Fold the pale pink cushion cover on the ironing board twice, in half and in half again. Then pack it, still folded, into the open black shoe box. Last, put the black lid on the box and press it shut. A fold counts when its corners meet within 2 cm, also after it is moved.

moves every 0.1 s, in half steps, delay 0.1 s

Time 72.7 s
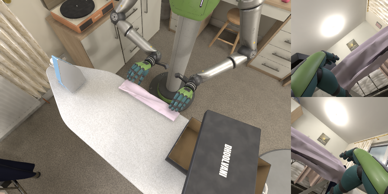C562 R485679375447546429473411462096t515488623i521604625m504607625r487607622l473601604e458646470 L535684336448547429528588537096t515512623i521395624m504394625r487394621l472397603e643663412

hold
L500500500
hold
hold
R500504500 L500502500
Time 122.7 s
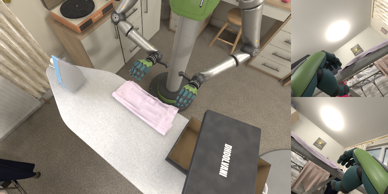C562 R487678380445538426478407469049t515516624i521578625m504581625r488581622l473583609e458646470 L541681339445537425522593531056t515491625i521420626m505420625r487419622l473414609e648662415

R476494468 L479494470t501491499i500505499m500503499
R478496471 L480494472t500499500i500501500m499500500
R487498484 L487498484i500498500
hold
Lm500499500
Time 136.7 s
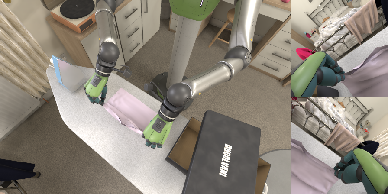C562 R452646328492599489441486420000t515542624i523551626m504548626r488547622l472549610e454606437 L505648287492599489558513580000t515461626i521451625m504452627r487453622l473451610e593618360

hold
hold
hold
hold
hold
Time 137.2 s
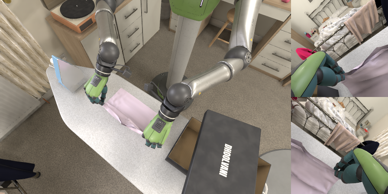C562 R452646328492599489441486420000t515542624i523551626m504548626r488547622l472549610e454606437 L505648287492599489558513580000t515461626i521451625m504452627r487453622l473451610e593618360

hold
hold
hold
hold
hold
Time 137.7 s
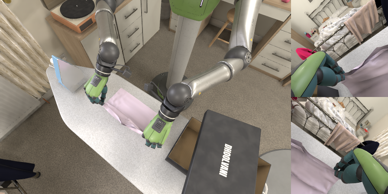C562 R452646328492599489441486420000t515542624i523551626m504548626r488547622l472549610e454606437 L505648287492599489558513580000t515461626i521451625m504452627r487453622l473451610e593618360

hold
hold
hold
hold
hold
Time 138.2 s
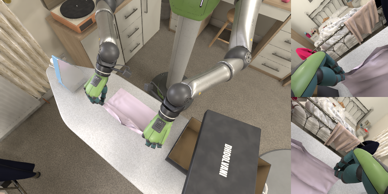C562 R452646328492599489441486420000t515542624i523551626m504548626r488547622l472549610e454606437 L505648287492599489558513580000t515461626i521451625m504452627r487453622l473451610e593618360

hold
R497502499 L499502498498500501500
R493512492494500506500 L492512486493500504500
R487526484487500509500 L486524474489500508500
R483534482483500511500 L480532468486500512500
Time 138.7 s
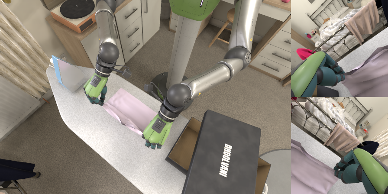C562 R451646327491599488441485420000t515542624i523551626m504548626r488547622l472549610e454607437 L505649287491599488558515580000t515461626i521451625m504452627r487453622l473451610e593618360

R482534480483500511500 L480534468484500513500
R486534483486500512500 L482534471483498511500
R488530486487500509500 L486532478485498510500
R493518492491500505500 L492518489
L497504495496500502500
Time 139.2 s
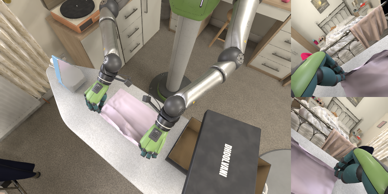C562 R446655322481595474444468424000t515542624i523551626m504547626r488547622l472549610e456614438 L500658278481595474556532577000t515461626i521451625m504452626r487453622l473451610e589622363

hold
hold
hold
hold
hold
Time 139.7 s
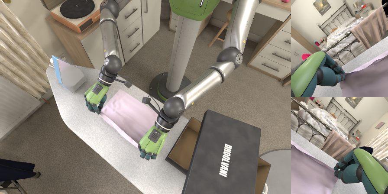C562 R446656321480594473444466424000t515542624i523551626m504547626r488547622l472549610e456614438 L499658277480594473555534576000t515461626i521451625m504452626r487453622l473451610e588622363

hold
hold
hold
hold
R515492524497500504500 L517494523496500502500
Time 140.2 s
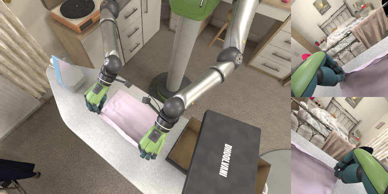C562 R446656321480594473444466424000t515542624i523551626m504547626r488547622l472549610e456614438 L499659277480594473555534576000t515461626i521451625m504452626r487453622l473451610e588622363

R532486546494500506500 L532486546494500506500
R542488561485500510500e465520553 L547488561486500512500e598560513
R545496562477500517500e471528556 L548496563477500517500e601568527
R547508566472500520500e481540558 L549506565472500520500e594578547
R545514562470500521500e492546552 L545510562469500523500e577580563
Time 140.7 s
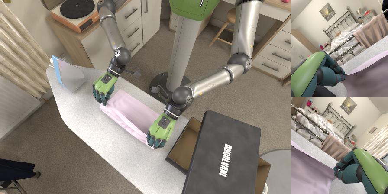C562 R454653332472589463448454428000t515541624i523551626m504547626r488547622l472549610e450619448 L507656288473589463552546572000t515461626i521451625m504452626r487453622l473451610e607634366

R539518556471500522500e499546544 L541516555471498522500e560578572
R535518547474500519500e505540534 L536518546475498520500
R521512527483500511500 L521512527484500513500
R507506510 L507506510
hold
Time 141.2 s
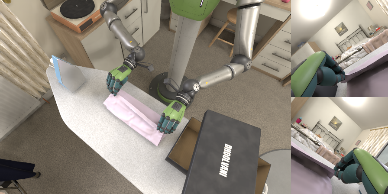C562 R463656345459572444457431442000t515542624i523551626m504547626r488547622l472549610e449629459 L516659301459572444542569559000t515461626i520451625m504452626r487453622l473451610e621652383

hold
hold
hold
hold
hold
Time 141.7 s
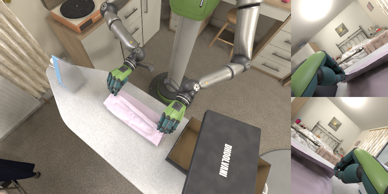C562 R463657345459572444458431442000t515542624i523551626m504547626r488547622l472549610e449629459 L516659301459572444542569559000t515461626i520451625m504452626r487453622l473451610e621652383

hold
hold
hold
R510510515492500507500 L512510514491500505500
R520522532483500511500 L527520529483500511500
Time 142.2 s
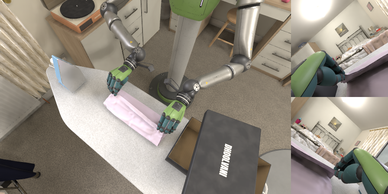C562 R463657345459572444458431442000t515542624i523551626m504547626r488547622l472549610e449629459 L516659301459572444542569559000t515461626i520451625m504452626r487453622l473451610e621652383

R526530540481500515500 L534528538481500515500
R524530537481500515500 L531526533479498516500
R523532533481500515500e515528515 L530530530476498515500
R521530530480500513500e516526509 L527534529478498514500
R514520517487500509500 L519530519
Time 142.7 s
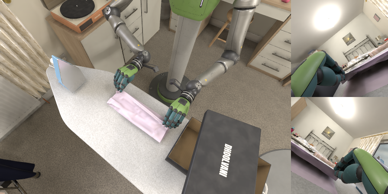C562 R469663354451556434467417454000t515542624i523551626m504547626r488547622l472549610e452637465 L523664309450555433532583545000t515461626i520451625m504452626r487453622l473451610e618667408

hold
hold
hold
hold
L500500500
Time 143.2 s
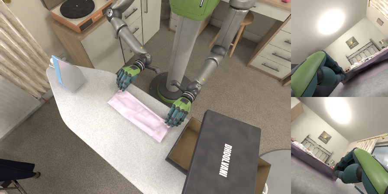C562 R471665356448550430471413459000t515542624i523551626m504547626r488547622l472549610e454639465 L525668312449550431529586541000t515461626i520451625m504452626r487453622l473451610e609671421

hold
hold
hold
R501510502 L501510502
R503520501 L502520504
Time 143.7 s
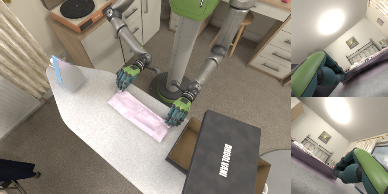C562 R471665356448550431471413459000t515542624i523551626m504547626r488547622l472549610e454639465 L525668312449550431529586541000t515461626i520451625m504452626r487453622l473451610e609671421

R504522500 L502524504
R504518500 L502520504
R503512501 L501512502
hold
hold
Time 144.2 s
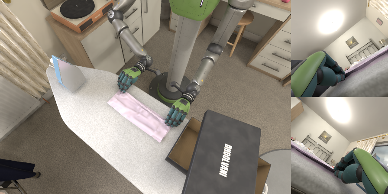C562 R471670356448550431471413459000t515542624i523551626m504547626r488547622l472549610e455641465 L525672313448550431529586541000t515461626i520451625m504452626r487453622l473451610e604671425

hold
hold
hold
hold
hold
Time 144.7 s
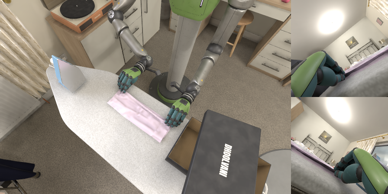C562 R471670356448550431471414459000t515542624i523551626m504547626r488547622l472549610e455641465 L525673313448550431529586541000t515461626i520451625m504452626r487453622l473451610e604671425

hold
hold
hold
hold
hold
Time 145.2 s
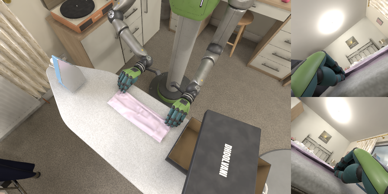C562 R471670356448550431471414459000t515542624i523551626m504547626r488547622l472549610e455641465 L525673313448550431529586541000t515461626i520451625m504452626r487453622l473451610e604671425

hold
hold
hold
hold
hold
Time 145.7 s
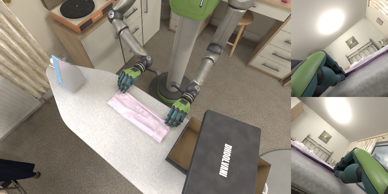C562 R471670356448550431471414459000t515542624i523551626m504547626r488547622l472549610e455641465 L525673313448550431529586541000t515461626i520451625m504452626r487453622l473451610e604671425

hold
hold
hold
hold
hold
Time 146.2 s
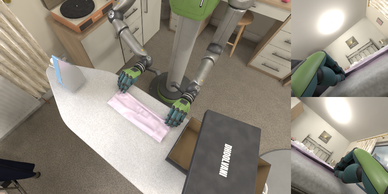C562 R471670356448550431471414459000t515542624i523551626m504547626r488547622l472549610e455641465 L525673313448550431529586541000t515461626i520451625m504452626r487453622l473451610e604671425

hold
hold
hold
hold
hold
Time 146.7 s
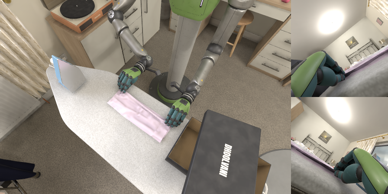C562 R471670356448550431471414459000t515542624i523551626m504547626r488547622l472549610e455641465 L525673313448550431529586541000t515461626i520451625m504452626r487453622l473451610e604671425

hold
hold
hold
hold
hold
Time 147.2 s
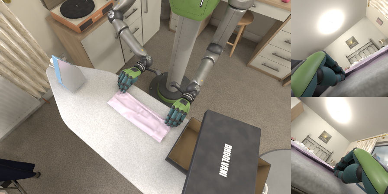C562 R471670356448550431471414459000t515542624i523551626m504547626r488547622l472549610e455641465 L525673313448550431529586541000t515461626i520451625m504453626r487453622l473451610e604671425

hold
hold
hold
hold
hold
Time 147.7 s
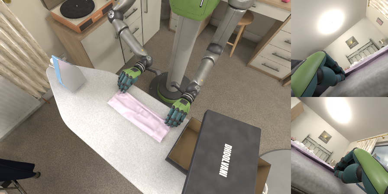C562 R471670356448550431471414459000t515542624i523551626m504547626r488547622l472549610e455641465 L525673313448550431529586541000t515461626i520451625m504453626r487453622l473451610e604671425

hold
hold
hold
hold
hold
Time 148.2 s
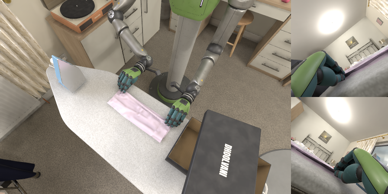C562 R471670356448550431471414459000t515542624i523551626m504547626r488547622l472549610e455641465 L525673313448550431529586541000t515461626i520451625m504453626r487453622l473451610e604671425

hold
hold
hold
hold
hold
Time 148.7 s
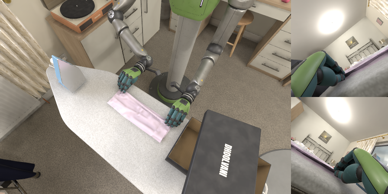C562 R471670356448550431471414459000t515542624i523551626m504547626r488547622l472549610e455641465 L525673313448550431529586541000t515461626i520451625m504453626r487453622l473451610e604671425

hold
hold
hold
R500496500t502515495i498491497m500496498r500501500 L500496500t502482494i500508497m500504497l499499500
R500492500t501507497i498497498m500502498r500506500l499505500 L500492500t501490496i500501499m500498498r500495500l499495500
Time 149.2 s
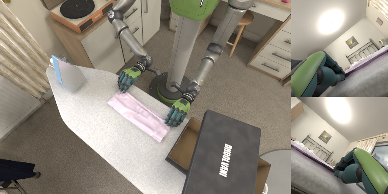C562 R471670356448550431471414459000t515542624i523551626m504547626r488547622l472549610e455641465 L525673313448550431529586541000t515461626i520451625m504453626r487453622l473451610e604671425

R498490501t500495499i499509501m500509499r500511500l500509500 L500490500t501502498i500492501m500490500r500488500l499489500
R498492501t500490500i499510500m500514500r500514500l500514500 L500490500t500507499i500488501m500487500r499483502l499485501
Rt501490500i500513499m501513500r500510500 L500492500t501508499i500486501m500488500r500489500l500490500
R501500502i500510499m500507500r500506500l501506500 L503496501i500488500l501494499
R507500512t500497500i500504499m500502500l501503500 L509500509t500503500i500495499l501498499
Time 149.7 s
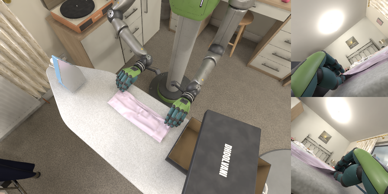C562 R471668356448550431471414459010t515534624i521559626m504560625r488560622l472562610e455641466 L525670313449550431529586541010t515466624i521442626m504441625r487438623l472437610e607671424

R512500526e494500510 L519500519i500500499
R515500535e493500517 L528500526
R516498539502500499500t500501500i500499500e494502522 L531496529t500499500
R520486537506500494500e488498520 L527480529504500495500
R521470530513500491500 L520466528513500491500
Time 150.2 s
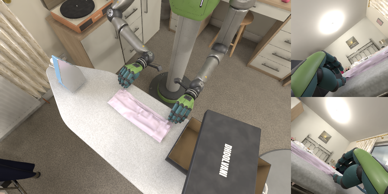C562 R474668362448550431471414459017t515531624i521563625m504562625r488563622l473565609e453641469 L530670317449550431529586541017t515469624i521438625m504438625r487437622l473435609e614672428

R516468521513500491500 L515474524515502490500
R508482511508500493500 L509490516510502493500
L501496506
hold
hold
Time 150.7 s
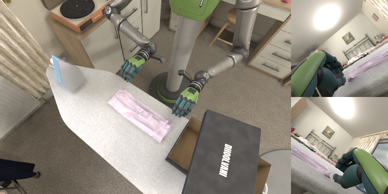C562 R478663368452559435465419452015t515532624i521562625m504562625r488563622l473565609e451639472 L535665323452559435535581548016t515468624i521438625m504438625r487437622l473435609e636666414

R499496498505500497500t500495500i500505500m500505500r500505500l500505500 L496494500505500497500t500505500i500495500m500495500r500495500l500495500
R500490496511500492500t500489500i500510500m500511500r500509500l500509500 L495490503511500492500t500511500i500489500m500489500r500491500l500490500
R500488496515500490500t500484500i500515500m500515500r500511500l500515500 L496488505515500490500t500516500i500484500m500487500r501489500l500486500
R501488497515500490500t500482500i500517500m500517500r500515500l500516500 L495488507515500490500t500518500i500483500m500486500r500485500l500484500
R501488497515500490500t500482500i500518500m500516500r500518500l500518499 L494490506515500490500t500518500i500483500m500484500r500481500l500486500
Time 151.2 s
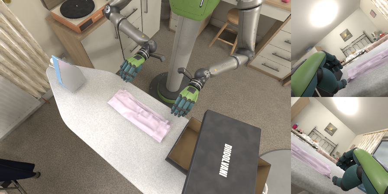C562 R478661367455566440461425447034t515522624i521572625m504572625r488571622l473574610e450638471 L534664323455566439538575553035t515478624i521428625m504428625r487429622l473426609e640662406

R500488496514500488500t500482500i500518500m500518500r500516501l500516497 L496490505515502490500t500518500i500483500m500482500r500483501l500487498
R500490496513500491500t500483500i500516500m500518500r500519500l500515495e493484488 L496490505515502490500t500518500i500482500m500480500r500484499l500487496
R500490496513500491500t500483499i500516499m500518500r500516499l499513494 L496492505512500489500t501514500i500483499m500482500r500481499l500487495
R500492496515500490500t500488499m500512500r500512499l500508496 L495494503512500489500t500512499m500487500
R499494494515500490500i500506499r500508499l500505497 L494494501515500490500l499494497e497474461
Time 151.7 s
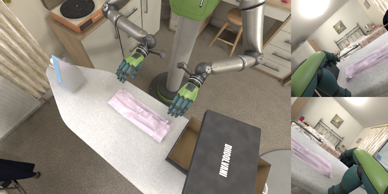C562 R478659367461576448455435439085t515497625i521597626m504597625r487595623l472598606e448634469 L533662325461576448544565562086t515504625i521402626m504403625r487406622l473405607e642655395

R499498494515500490500r500505500l500502499 L493496499515500490500l499496498
R499500494515500490500 L495500498515500490500
R497498495512500489500 L495502498515502490500
R496500493512500489500 L494502497515502490500
R496504493515500490500 L493502495515500490500
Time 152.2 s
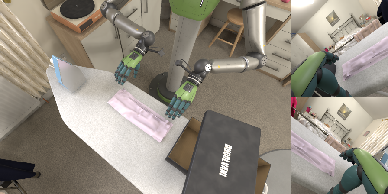C562 R478659366470586460449450430096t515488623i521606624m504606625r487607622l472604602e448632466 L532661325470586459551550570096t515512623i521395624m504394625r487393621l472396602e640650386

R498506492515500490500 L493504495515500490500
R496506493513500491500 L493508495515500490500
R496506493513500491500e497486486 L492508493512500489500
R498508492515500490500 L492506493513500491500
R498508492515500490500 L494508494515500490500
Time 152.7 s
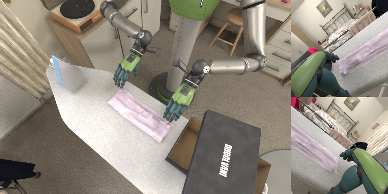C562 R477660364478593471445464425096t515488623i521606624m504606625r487607622l472604602e447630463 L531663324479593471555536576096t515512623i521395624m504394625r487393621l472395602e635647380

R496508493515500490500 L494508494515500490500
R496508493513500491500 L493508495512500489500
R497510495511500492500 L493510495511500492500
R497512495510500493500 L495514496510500493500
R497518495506500494500 L498520496
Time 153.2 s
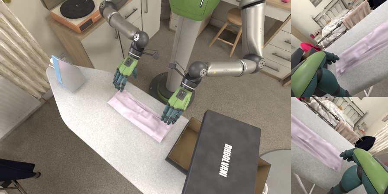C562 R477663363487598484442480421096t515488623i521606624m504606625r487607622l472604602e448628460 L529666323488598483557521579096t515512623i521395624m504394625r487393621l472395602e629644376

R498524496 L496524497502500499500
R502526499 L497526499
R500524500 L499522498
R500516500 L502514499
hold
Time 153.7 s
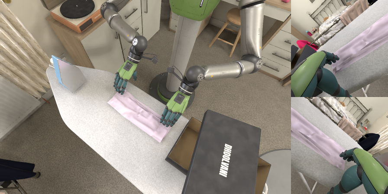C562 R477669362490599487442483421096t515488623i521606624m504606625r487607622l472604602e449630460 L529672322490599486558517580096t515512623i521395624m504394625r487393621l472395602e627645376

hold
L500500500
hold
hold
hold
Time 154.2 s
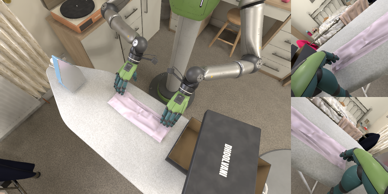C562 R477670362490599487442483421096t515488623i521606624m504606625r487607622l472604602e449630460 L529672322490598486558517580096t515512623i521395624m504394625r487393621l472395602e627645377

hold
hold
hold
hold
R500508500 L500508500
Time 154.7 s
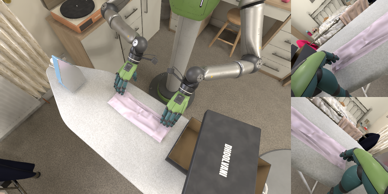C562 R477670362490599487442483421096t515488623i521606624m504606625r487607622l472604602e449630460 L529672322490599486558517580096t515512623i521395624m504394625r487393621l472395602e627645377

R500516500 L500516500
R500520500 L500520500
R500516500 L500516500
R500510500
L500502500
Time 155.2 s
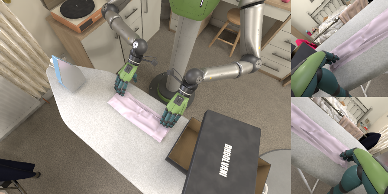C562 R477673362490599487442483421096t515488623i521606624m504606625r487607622l472604602e450632461 L529676322490599486558517580096t515512623i521395624m504394625r487393621l472395602e628646378

hold
hold
L500502500
hold
R500502500 L500502500
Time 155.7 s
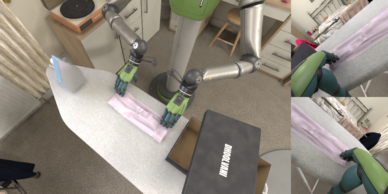C562 R477674362490599487442483421096t515488623i521606624m504606625r487607622l472604602e450632461 L529676322490598486558517580096t515512623i521395624m504394625r487393621l472395602e628647378

R500504500 L500504500
hold
hold
hold
R501502502 L501502502m501500500
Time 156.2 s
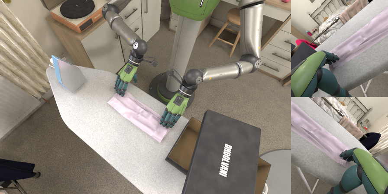C562 R477674362489599486442483421096t515488623i521606624m504606625r487607622l472604602e450632461 L529676322490598486558518580096t515512623i521395624m504394625r487393621l472395602e628647378

R504502507m501500500 L506504506
R508504511 L507504510
R509502513 L508502511
R507502510 L507502510
R505502504m500497500 L506502506m500503501
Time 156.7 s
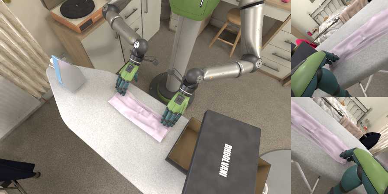C562 R478674364489598486442483421096t515488623i521606624m504609625r487607622l472604602e450633462 L530677324490598485558518580096t515512623i521394624m504391625r487393621l472395602e629647379

R501502502 Lm500504501
Rm500496501
Lm499505501
Rm499496501 Lm499506501
hold
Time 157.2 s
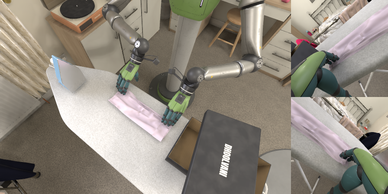C562 R479674365489598486442483421096t515488623i521606624m505608625r487607622l472604602e450633462 L531677325490598485558518580096t515512623i521394624m505391625r487393621l472395602e630647379

Lm499506501
Rm499495501 Lm500506502
Lm500506502
Lm500507502
Rm500495501
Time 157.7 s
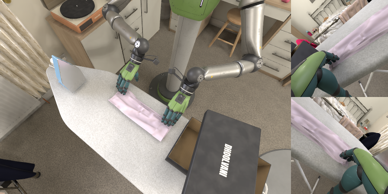C562 R479674365489598486442483420096t515488623i521606624m504607625r487607622l472604602e450633462 L531676325490598485558518580096t515512623i521394624m504392625r487393621l472395602e630647379

hold
hold
hold
Rm500495501 Lm500507501
hold
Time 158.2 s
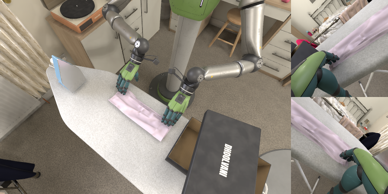C562 R479674365489598486442482420096t515488623i521606624m504607625r487607622l472604602e450633462 L531676325490598485558518580096t515512623i521394624m504393626r487393621l472395602e630647379

Rm500494502
Lm499507500
hold
hold
Rm500494501 Lm500505501
